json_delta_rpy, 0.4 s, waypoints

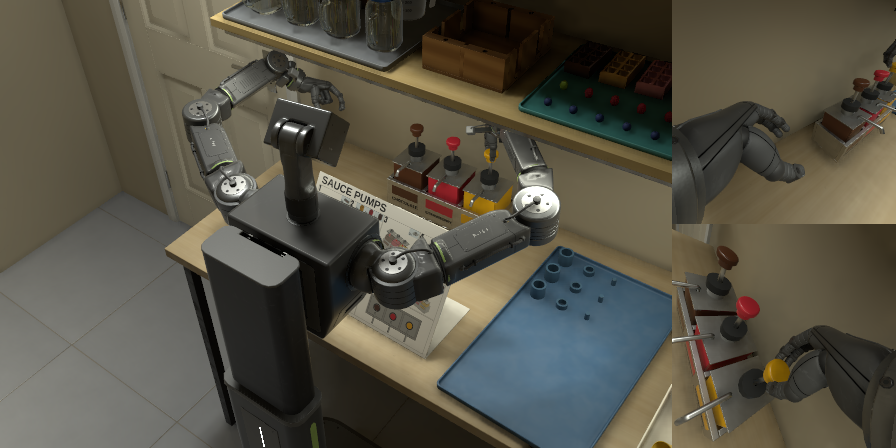R 627 -112 262, 1 -1 -100, 82 57 0, 28, tips 13 17 105, 20 58 105, 5 57 105, -9 36 47, -18 35 43. L 580 359 243, -16 -62 -77, -97 26 0, 49, tips 13 -8 104, 20 -70 106, 5 -70 106, -8 -34 55, -18 -33 50. Base. Camera -767 -805 1391, 56 50 -66, 62 -78 -6

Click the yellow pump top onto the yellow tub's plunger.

{"right": {"position": {"x": -0.1, "y": -0.4, "z": -3.9}, "rotation": {"roll": 0.0, "pitch": -0.1, "yaw": 0.0}, "grip": 0.16, "thumb": {"thumb_x": 0.8, "thumb_y": 18.1, "thumb_z": -5.0}, "index": {"index_x": -1.4, "index_y": -8.7, "index_z": -2.2}, "middle": {"middle_x": 0.4, "middle_y": -9.8, "middle_z": -3.9}, "ring": {"ring_x": -0.2, "ring_y": 0.2, "ring_z": -0.4}, "little": {"little_x": 0.4, "little_y": 0.0, "little_z": 0.1}}, "left": {"thumb": {"thumb_x": 0.3, "thumb_y": 0.7, "thumb_z": 0.0}, "index": {"index_x": 0.0, "index_y": 0.2, "index_z": 0.0}, "middle": {"middle_x": 0.0, "middle_y": -0.1, "middle_z": 0.0}, "little": {"little_x": 0.3, "little_y": 0.1, "little_z": -0.2}}, "base": {"forward": -0.1, "left": 0.0, "turn_left": 0.0}}
